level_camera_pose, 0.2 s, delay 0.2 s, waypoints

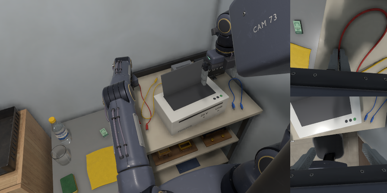R 228 537 566, 0 100 0, 96 0 27, 110. L -155 810 747, -1 100 0, 86 1 51, 3. Base. Camera 825, -6 74 67, 100 9 0
R557634392500600500596500527110 L461703437499600500586501551003 B500500500

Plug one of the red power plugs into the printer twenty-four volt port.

L461703437499600500586501551027
